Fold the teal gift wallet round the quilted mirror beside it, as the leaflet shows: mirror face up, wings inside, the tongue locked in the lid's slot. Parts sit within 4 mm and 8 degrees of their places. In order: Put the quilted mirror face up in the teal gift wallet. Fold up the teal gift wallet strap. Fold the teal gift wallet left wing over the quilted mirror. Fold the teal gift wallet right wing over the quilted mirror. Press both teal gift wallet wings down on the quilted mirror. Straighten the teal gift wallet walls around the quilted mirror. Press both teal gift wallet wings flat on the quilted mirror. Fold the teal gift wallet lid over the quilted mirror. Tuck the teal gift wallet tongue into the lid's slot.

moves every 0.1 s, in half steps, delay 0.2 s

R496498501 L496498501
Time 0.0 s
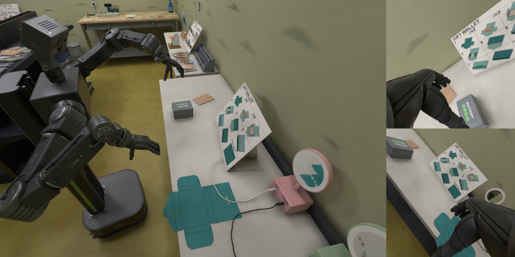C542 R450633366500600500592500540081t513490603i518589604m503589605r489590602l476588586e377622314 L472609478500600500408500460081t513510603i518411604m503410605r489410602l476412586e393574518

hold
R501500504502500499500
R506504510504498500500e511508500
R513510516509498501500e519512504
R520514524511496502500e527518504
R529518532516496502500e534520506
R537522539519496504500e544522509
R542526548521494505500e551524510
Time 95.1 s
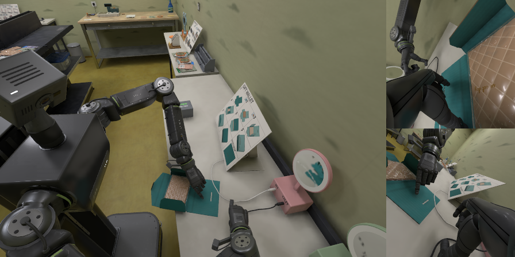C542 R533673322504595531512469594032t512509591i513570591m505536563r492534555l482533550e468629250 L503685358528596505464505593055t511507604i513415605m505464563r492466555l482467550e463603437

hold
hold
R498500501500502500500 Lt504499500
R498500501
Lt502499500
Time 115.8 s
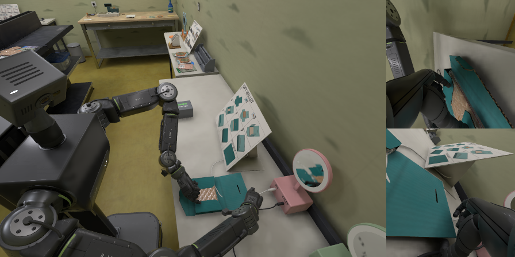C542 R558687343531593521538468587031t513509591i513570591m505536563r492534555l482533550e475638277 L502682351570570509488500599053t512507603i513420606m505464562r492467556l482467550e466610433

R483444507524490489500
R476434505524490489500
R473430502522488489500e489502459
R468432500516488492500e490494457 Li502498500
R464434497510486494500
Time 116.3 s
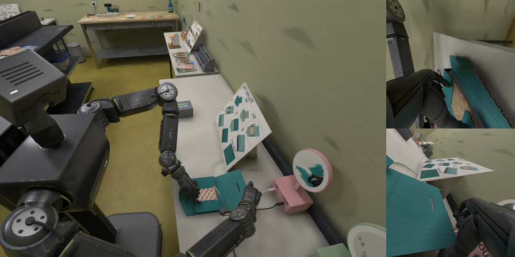C542 R555676346537585537530451582031t513509591i513570591m505536563r492534555l482533550e472641270 L502682351570570509488500599053t512507603i513420606m505464562r492467556l482467550e466610433

R460442496506484498500
R460450496504484499500
R469466497503488501500t500499500
hold
R491492499 Li503498499
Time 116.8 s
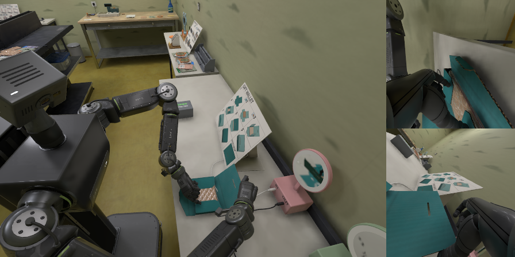C542 R549666345536582544522447582031t513509591i513570591m505536563r492534555l482533550e471639263 L502682351570570509487500599053t512507603i513418606m505464562r492467556l482467550e466610433

R496496500500498500500
hold
Rt500501500 Li502499500
hold
Li502501501
hold
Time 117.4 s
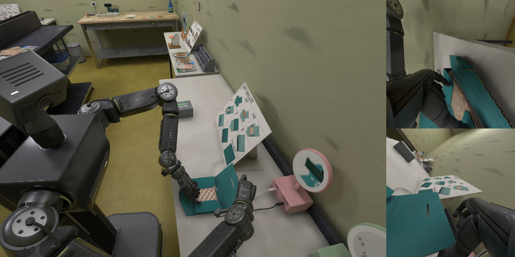C542 R547664345535582545520446582032t512509591i513570591m505536563r492534555l482533550e470639262 L502682351570570509487500599054t512507603i513418605m505464562r492467556l482467550e466610433

Li502502501
Li501502501
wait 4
Li502500500
hold
Li502499500
hold
hold
Li501498499
hold
Rt501499500
Lt505500500
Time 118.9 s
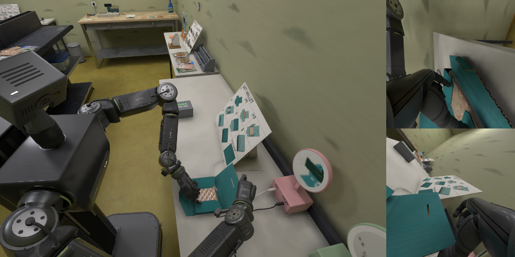C542 R547664345535582545520446582031t512509591i513570591m505536563r492534555l482533550e470639262 L502682351570570509488500599053t512507603i513418606m505464562r492467556l482467550e466610433

hold
Li501500500
hold
Rt500501500 Li501501500
R489494500499498503500 Li501502501
R465482499492490507500
R438472496486482514500 Li501503501
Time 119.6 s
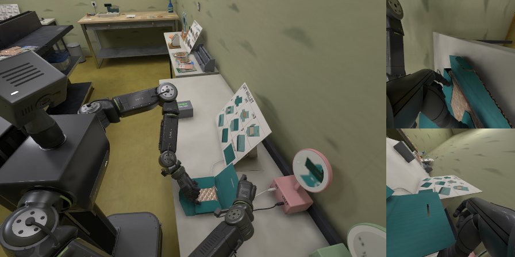C542 R548664345535582545520446582032t513509591i513570591m505536563r492534555l482533550e470639262 L502683351570570509488500599054t511507602i513418605m505464562r492467556l482467550e466610433

R413470497479476517500
R400482496473474519500e499452464
R397500499469472520500e500454472 Li502503501
R402520502467472519500
R418536504465472520500
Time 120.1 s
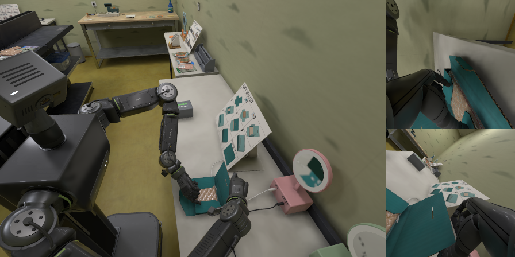C542 R536661344524588541514456588031t512509591i513570591m505536563r492534555l482533550e470633256 L502683351570570509488500599054t511507602i513419605m505464562r492467556l482467550e466610433

R436544507462474519500
R453548507461476515500
R464548507461476511500t501499500
R471546507463478510500
R475540508467482509500 L498502501
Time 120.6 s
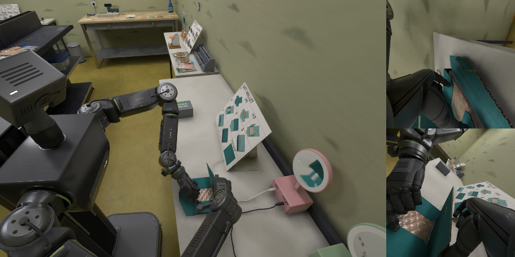C542 R521667344507597521502479598031t512509591i513570591m505536563r492534555l482533550e472628256 L502682351570570509488500599054t511508602i513419606m505464562r492467556l482467550e466610433

R483526507477488507500 L498496501
R491516504 L496490501
R495508504496494501500t501500500 L487484501500498500500
R493510505 L475480497i500501500
R491514504t501500500 L457480495500498504500e501482497
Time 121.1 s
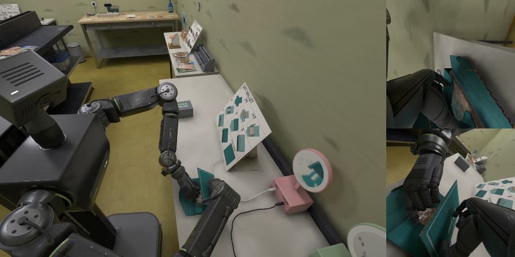C542 R516674345500600502491498600032t512508591i513570591m505536563r492534555l482533550e475626263 L502682351570571509488500599053t513507603i514420606m505464562r492467556l482467550e466609433

R490520502 L441480491498500511500i499499500
R491524499 L420478488497500520500t498502501i499493499
R491528499 L404484486496500529500t497503501i499491498
R494532500 L401504487495500532500t497503500i499492498e502496495
R496532501 L412528489495500532500e504516494
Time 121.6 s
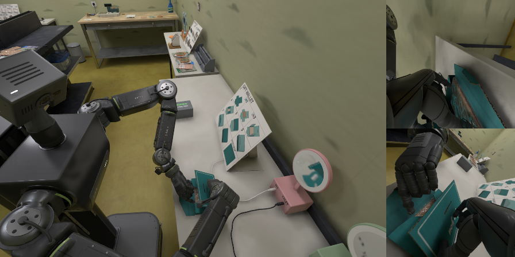C542 R515677345500600502489498599032t513509591i513570591m505536563r492534555l482533550e475628264 L492678350566575508487500599056t515509603i513417606m505464562r492467556l482467550e466605433

R499532503500498500500 L438542494497500527500e505524492
R499528503499496498500 L464538497499500520500
R499520503t499501500 L485526499
hold
L498504501499500503500
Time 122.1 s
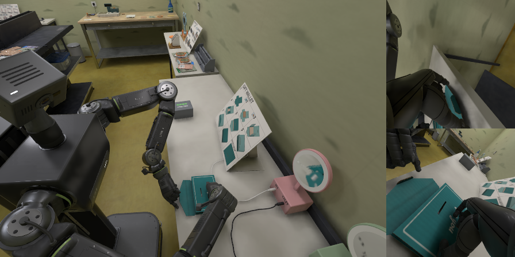C542 R515683345500600502488498599032t514508591i513570591m505536563r492534555l482533550e474630265 L478683348552585507487500599060t513511603i513412604m505464562r492467556l482467550e466608432

hold
hold
Rt498500500 L500500500
R499510503503498501500
Rt498500501
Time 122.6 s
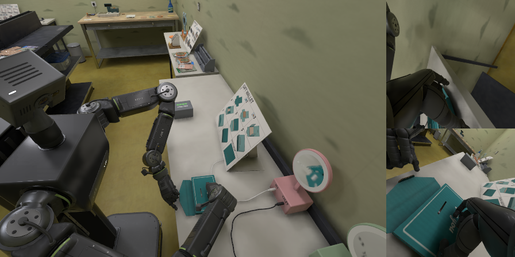C542 R515683345501600501488500599031t514509591i513570591m505536563r492534555l482533550e475630265 L477684348550587506487500599060t513511603i513412604m505464562r492467556l482467550e466609432

Rt498500501
Rt497500501
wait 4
Rt497500500
hold
hold
Rt496501500
hold
hold
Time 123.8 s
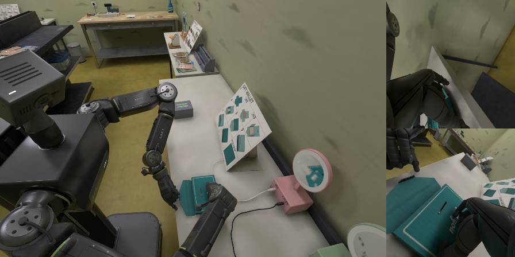C542 R515683346500600501487499599032t513509591i513570591m505536563r492534555l482533550e475630265 L477684348550587506487500599060t513511603i513412604m505464562r492467556l482467550e467609432

hold
hold
hold
Rt498500500
hold
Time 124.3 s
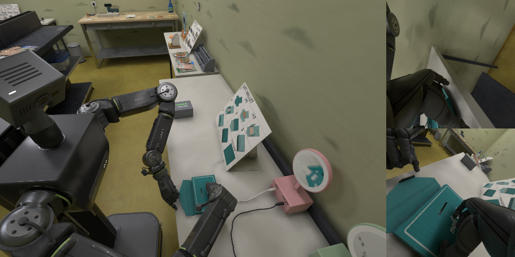C542 R515683345501600501487499599031t512509591i513570591m505536563r492534555l482533550e475630265 L477684348550587506487500599060t513511603i513412604m505464562r492467556l482467550e467609432

hold
Rt499500500
hold
hold
hold
hold
Rt499500500
hold
Rt500500501
hold
hold
hold
hold
hold
hold
hold
hold
hold
hold
hold
hold
Rt499500500
hold
hold
hold
hold
hold
hold
hold
Rt499499501
hold
hold
Rt498499501
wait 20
Rt499500501
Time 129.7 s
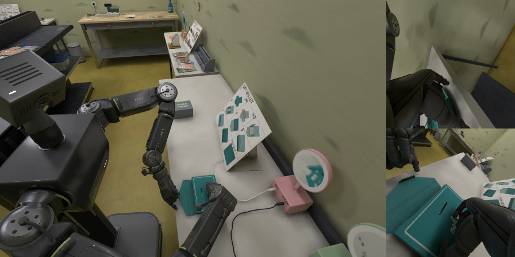C542 R515683346501600501487499599031t511509591i513570591m505536563r492534555l482533550e475630265 L477684348550587506487500599060t513511603i513412604m505464562r492467556l482467550e467609432

hold
hold
hold
hold
hold
hold
hold
Rt498499501
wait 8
L518478474503490492500t500491500i500505501
L538460444507478484500t500487496i500510496
Rt499499502 L568462422511468479500t500484490i500512491e546484381
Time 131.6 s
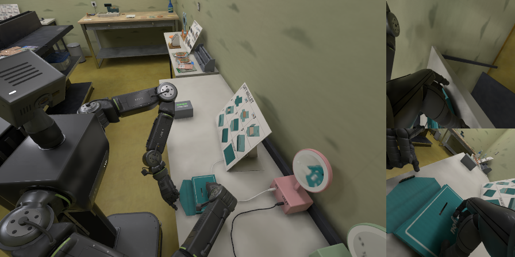C542 R515683346501600501487499599031t511509591i513570591m505536563r492534555l482533550e475630265 L477684348550587507487500599060t513510603i513412604m505464562r492467556l482467550e467609431

L588484417512464476500t500488488i500509488e543500368
Re499508503 L603516432511464474500t500496493i500503493e532538389
L602540454511466474500t500498496i500503494e518572418
L577540483507474480500t500494499i501508499m500500499r500500499
Rt499498502 L545530506t500499499i500502498m499500500r500499500
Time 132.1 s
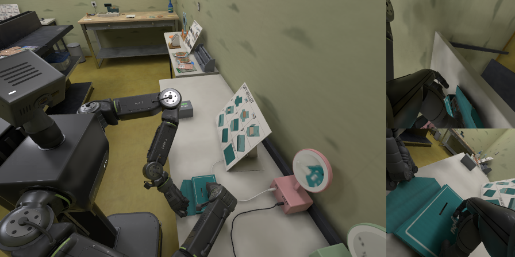C542 R515683346501600501487499599031t511509591i513570591m505536563r492534555l482533550e475630266 L492681335558578524466496594034t513492593i513427595m505464562r492467556l482467550e474611410

L518514519i500500499
L504506522m500500501
L500502517
hold
Lr500501500
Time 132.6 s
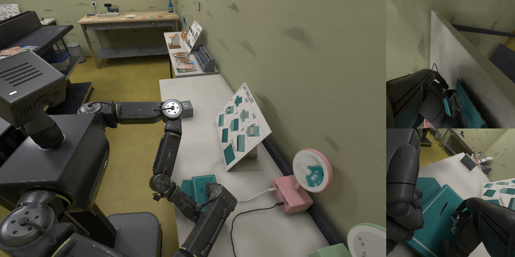C542 R515683346501600501487499599031t510509591i513570591m505536563r492534555l482533550e475630265 L500685336561573531458497591031t513491591i513431592m505464562r492466556l482467550e474617410

hold
Lt499500500
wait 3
L501500502
hold
hold
L501500508i499500500
L500500511
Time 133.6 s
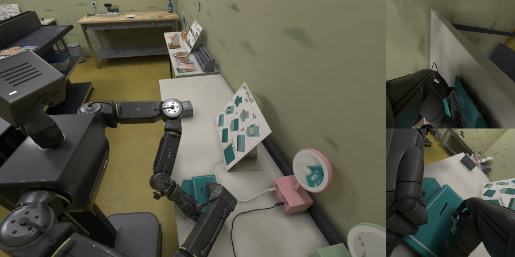C542 R515683346501600501487499599031t510509591i513570591m505536563r492534555l482533550e475630265 L500686337561573531458497591032t512491591i513430592m505464563r492467556l482467550e474617411

L500500511
L501500508i499501499
Li500502499
hold
Li500503500
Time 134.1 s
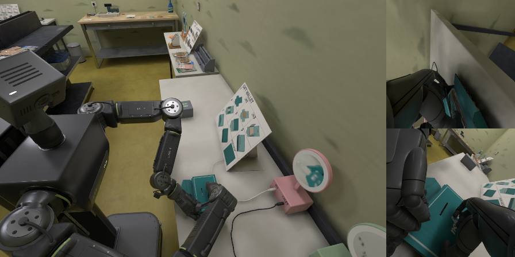C542 R515683346501600501487499599031t510509591i513570591m505536563r492534555l482533550e475631265 L500686338561573531458497591033t512491591i512428591m505464563r492467556l482467550e474617412

hold
Li500504500
R496510500t501497502 L502498506
R491510499503502501500 Li500504500
R487510499 Li500504500
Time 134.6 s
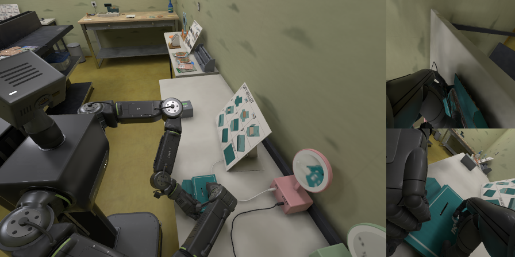C542 R515683346501600501487499599031t509509591i513570591m505536563r492534555l482533550e475631265 L500686338561573531458497591032t512491591i513429591m505464563r492467556l482467550e474617412

R485510499 L500498506i500504500
R482510498t503497502 Li500504500
R484510498t505497502
R487510499501500502500
Rt506497502
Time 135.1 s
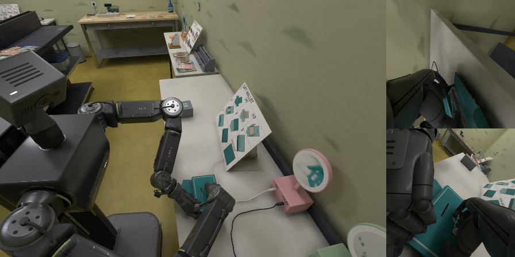C542 R513683345501600501488499599031t507509591i513570591m505536563r492534555l482533550e474631264 L500686339561573531458496591031t512491591i513431591m505464563r492467556l482467550e474616412

Rt507497502
hold
Rt508497502 Li499502500
Rt509497502
L502498499
R496508500t509497502 L502498489
R496506501t509497502e500498500 L504498477i499501500
R498504501t510497502 L504498477
